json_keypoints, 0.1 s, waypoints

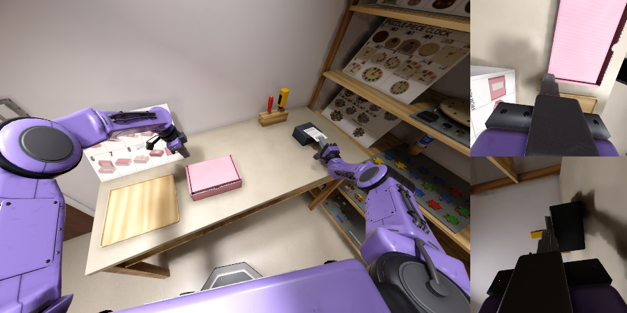R 671 -598 83, 99 -11 1, 1 0 -100, 0. L 624 127 152, 3 -24 -97, -99 -14 0, 0. Base. Camera 125 -13 694, 63 -11 -77, -17 -99 0
{"right": {"points": [552.1, -584.7, 81.0, 671.2, -597.8, 92.7, 671.5, -597.9, 72.4]}, "left": {"points": [620.6, 155.5, 268.2, 614.4, 125.4, 151.8, 634.2, 128.2, 151.7]}, "base": [0.0, 0.0, 0.000]}

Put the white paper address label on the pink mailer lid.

{"right": {"points": [545.2, -588.0, 85.2, 664.6, -600.2, 96.1, 664.7, -600.3, 76.1]}, "left": {"points": [620.9, 156.1, 268.1, 614.5, 125.9, 151.6, 634.7, 128.8, 151.6]}, "base": [-0.2, 0.0, -0.001]}
